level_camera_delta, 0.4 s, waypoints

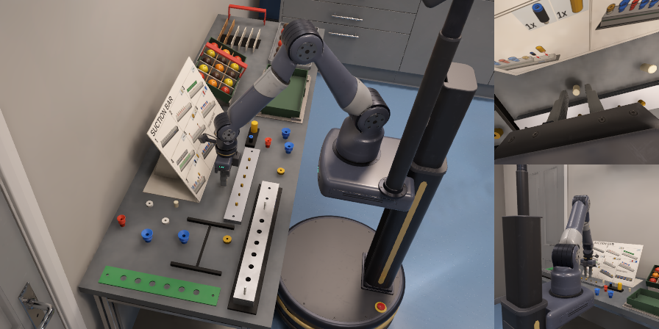R -18 1183 1122, 0 100 0, 20 0 98, 34. Base. Camera 1213, 3 71 71, 100 -5 0

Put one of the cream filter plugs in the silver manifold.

R500506500500500500500 B500500500
